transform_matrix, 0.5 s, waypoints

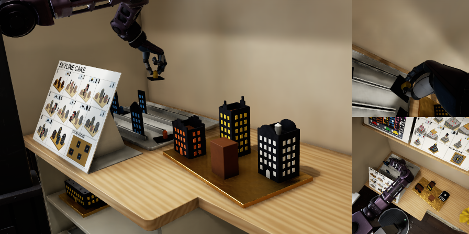R 303 -608 212, 0 0 -100, -10 -99 0, 13, tips 13 27 104, 20 52 105, 5 52 105, -8 33 54, -18 33 49. Base. Camera -976 -78 486, 86 -40 -31, -44 -89 -8
matrix: 0.995 -0.101 0.002 0.303 -0.101 -0.995 -0.001 -0.608 0.002 0.000 -1.000 0.212; gripper: 0.013; thumb: 0.013 0.027 0.104; index: 0.020 0.052 0.105; middle: 0.005 0.052 0.105; ring: -0.008 0.033 0.054; little: -0.018 0.033 0.049
base: 0.000 0.000 0.000

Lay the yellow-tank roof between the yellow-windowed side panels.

matrix: 0.765 -0.644 -0.004 0.147 -0.644 -0.765 -0.001 -0.637 -0.002 0.003 -1.000 0.232; gripper: 0.011; thumb: 0.013 0.028 0.104
